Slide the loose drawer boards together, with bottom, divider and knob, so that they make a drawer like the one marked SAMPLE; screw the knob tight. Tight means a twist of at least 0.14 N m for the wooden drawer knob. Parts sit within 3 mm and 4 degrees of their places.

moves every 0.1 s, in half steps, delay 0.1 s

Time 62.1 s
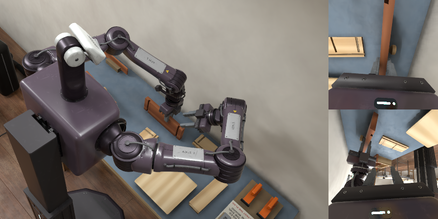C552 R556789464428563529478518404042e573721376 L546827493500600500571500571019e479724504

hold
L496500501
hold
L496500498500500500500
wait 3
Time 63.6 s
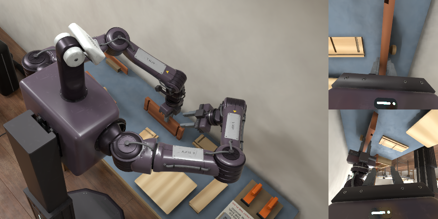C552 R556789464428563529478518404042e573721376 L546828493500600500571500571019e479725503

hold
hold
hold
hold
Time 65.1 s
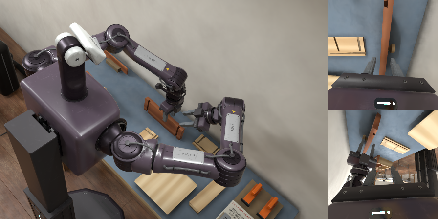C552 R554786465436569533480526406039e572720370 L545821492500600500573500568044e477720505

R478456507516504455500 L453462461500554500540
R478454507517504452500 L435488447500576500532e482462513
R479452508515502451500 L426506438500588500500e488462504
R482452509514500452500 L422510434501592502500
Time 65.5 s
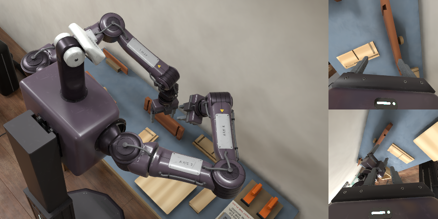C552 R551777466461581543488542410039e570718362 L535816482501600501595499530090e474713508

R482454506509500453500 L421512432500594503500
R484458505507500457500 L422514434498592501500
R486468505505500466500e500470513 L431520442500582500500
R490480503502500479500 L444528452500568500500
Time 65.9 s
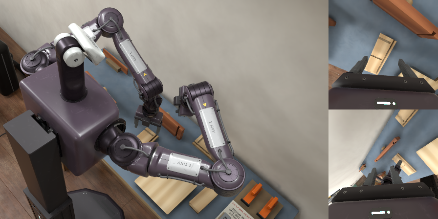C552 R547768467490586549504550413039e569713361 L518820468500600501592500461090e472706508

R494490502500500490500 L464540469498544501500
R497496500500500497500 L482548486498520501500
L494538495e513520490
L497522500
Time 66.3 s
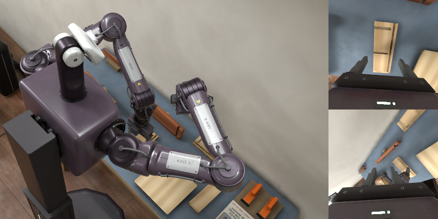C552 R547766467496587550507550414039e569710362 L512829462499600500577501436090e475709505

L494508499
L494502499
R496498501
hold
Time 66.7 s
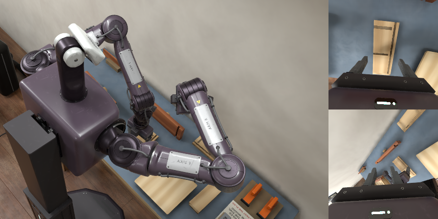C552 R547766467496587550507550414039e569710362 L512831462500600500577500436090e476711504

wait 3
L497498500
hold
hold
L502516503
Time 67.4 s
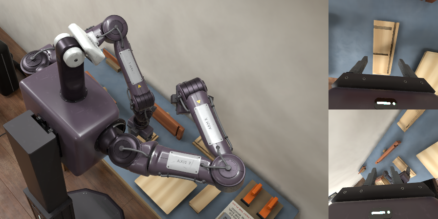C552 R547766468496587550507550414039e569710362 L512831462500600500577500437090e476711504

L505536506e505538506
L503546508e503552510
L500546507500502497500e504548505
L500534503e501538504
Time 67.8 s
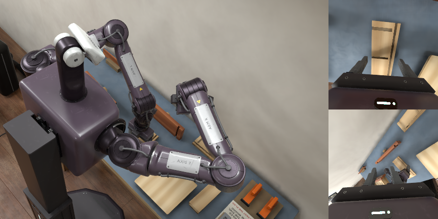C552 R547766468496587550507550414039e569710362 L513837463499600500577500437090e477717505

L497520500500500500500e500530503
L497508500
hold
hold
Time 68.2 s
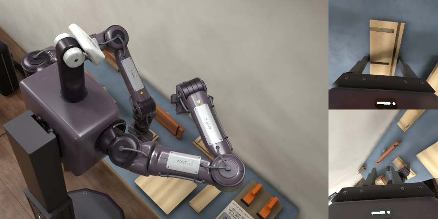C552 R547766468496587550507550414039e569710362 L513843463500600500577500436090e477724505

L497498500500500500460
L497498500500500500460
L497498500502500499460
hold
L497500500499500498460
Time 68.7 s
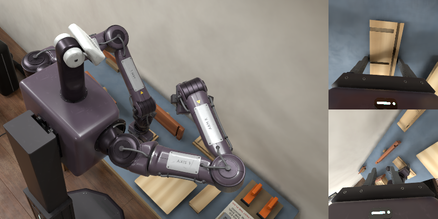C552 R547766468496587550507550414039e569710362 L513843463500600501577500436080e477723505

L498500501499500498490
L498500501500500500490
L497500500500500500490
L497500500
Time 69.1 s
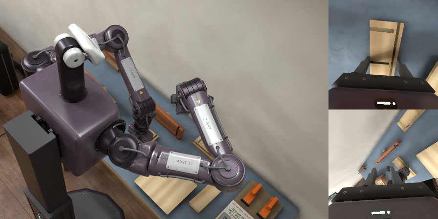C552 R547766468496587550507550414039e569710362 L513843463500600500577500436075e477723505

hold
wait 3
R494496499 L497488500
R493494498500502500500 L497474500497498500500
R494494499 L501456502493486500500
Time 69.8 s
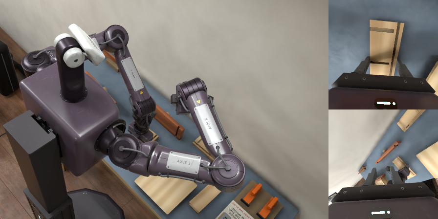C552 R547766467496587550507550414039e569710362 L513842463500600500577500436075e477723506

L504444505488470501500
L509442508480454503500
L513446510472440506500
L515448514470434510500e449506549
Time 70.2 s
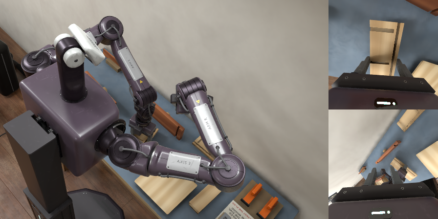C552 R546765467496587550507550414039e569710362 L515831464501600491589495454075e470719513

L515448514468434514500e451506542
L516448511468434517500
L516448511468434521500
R496498498 L516448511468436524500
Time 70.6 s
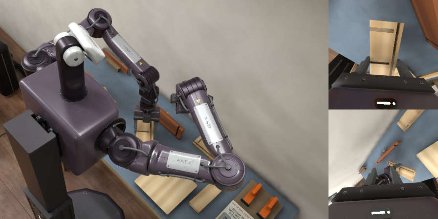C552 R547765468496587550506550414039e569709362 L519820467502595468600500505075e459721523

L517446512468440527500
L515446514467442533500
L515446514468442537500
L516446511467444540500
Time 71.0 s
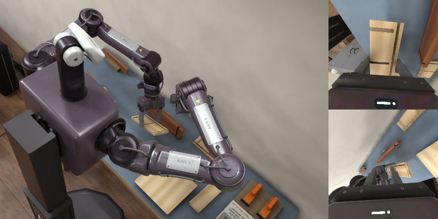C552 R546765467496587550507550414039e569709362 L523808470503584446584527547075e451726528

L514446512467448543500
L515444514467450545500e503514500
L515444514466454548500e505510494
L512446513466458548500e512510496
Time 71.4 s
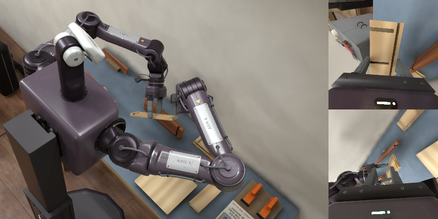C552 R546765467496587550507550414039e569709362 L527796473504569428544564563075e449730529

L511448512469464546500e515512494
L509460508478474537500e516504491
L505476504485484524500e512500493
L501486502493492510500e508496497
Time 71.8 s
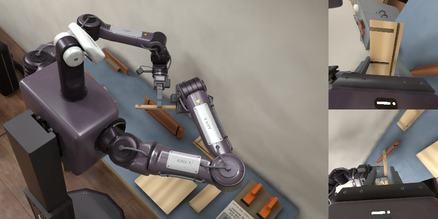C552 R546766467496587550506550414039e569710362 L530786476505553415502585553075e450732528

Le506496498
hold
hold
hold
R498506504
